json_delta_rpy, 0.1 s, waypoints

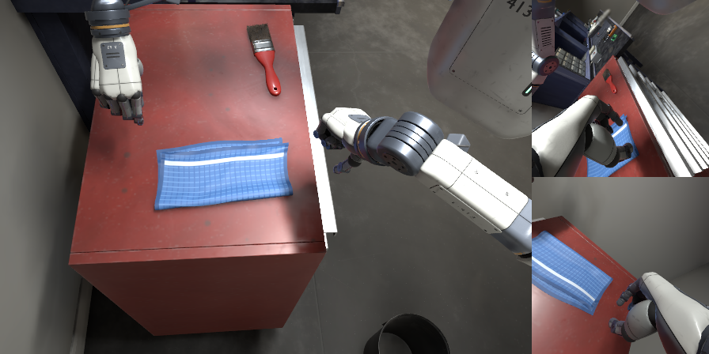R 460 -447 121, -1 1 -100, 65 76 0, 12, tips 15 27 125, 15 66 126, 7 44 74, -10 41 66, -22 39 59. L 295 -128 125, 15 -14 -98, 65 76 -1, 19, tips 15 -24 124, 15 -72 125, 6 -43 74, -9 -40 66, -21 -40 59. Camera 684 1 721, -40 -28 -87, -66 75 6

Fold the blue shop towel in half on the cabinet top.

{"right": {"position": {"x": -4.0, "y": 9.5, "z": -7.2}, "rotation": {"roll": 0.0, "pitch": 0.3, "yaw": 0.0}, "grip": 0.05, "thumb": {"thumb_x": 0.1, "thumb_y": 5.8, "thumb_z": -0.1}, "index": {"index_x": 0.0, "index_y": -6.7, "index_z": -0.1}, "middle": {"middle_x": -0.1, "middle_y": 0.0, "middle_z": -0.6}, "ring": {"ring_x": 0.0, "ring_y": 0.0, "ring_z": -0.3}, "little": {"little_x": 0.5, "little_y": 0.1, "little_z": -0.9}}, "left": {"position": {"x": -3.5, "y": -17.0, "z": -6.3}, "rotation": {"roll": 0.5, "pitch": -0.3, "yaw": 0.0}, "grip": 0.16, "thumb": {"thumb_x": -0.1, "thumb_y": -2.4, "thumb_z": -0.4}, "index": {"index_x": -0.1, "index_y": 1.6, "index_z": -0.1}, "middle": {"middle_x": -0.4, "middle_y": -0.7, "middle_z": 0.5}, "ring": {"ring_x": 0.0, "ring_y": 0.0, "ring_z": 0.1}, "little": {"little_x": 0.2, "little_y": 0.0, "little_z": 0.0}}}
